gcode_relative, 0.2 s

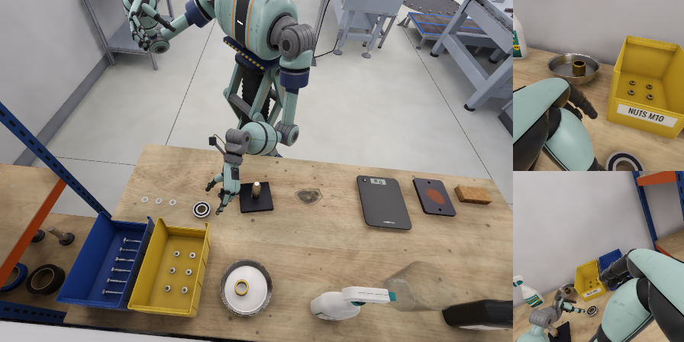R 417 -44 398, -29 80 -52, 93 37 4, 96, tips 15 -12 123, 21 106 124, 4 106 125, -13 107 122. L 546 400 80, 61 -15 -78, -24 -97 0, 54, tips 15 1 124, 15 -94 126, 6 -43 74, -10 -40 66. Camera 726 756 797, -42 -41 -81, -76 65 7

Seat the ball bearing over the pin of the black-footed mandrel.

T2 G91 G1 X-1.5 Y-6.1 Z-16.0 A0.0 B0.0 C0.0 S54.2
